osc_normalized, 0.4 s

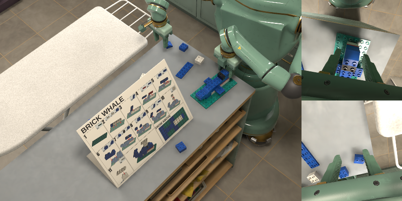R 365 -332 919, 0 0 -100, -27 -96 0, 48. L 368 -6 911, 0 0 -100, 27 96 0, 47. Base. Camera 1298 337 2179, -42 -36 -83, -54 84 -8

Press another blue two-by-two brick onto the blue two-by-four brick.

[-0.041, 0.042, -0.002, 0.018, 0.047, 0.028, 0.12, 0.006, -0.002, 0.075, 0.000, 0.000, 0.000, 0.14, 0.000, 0.000, 0.000]
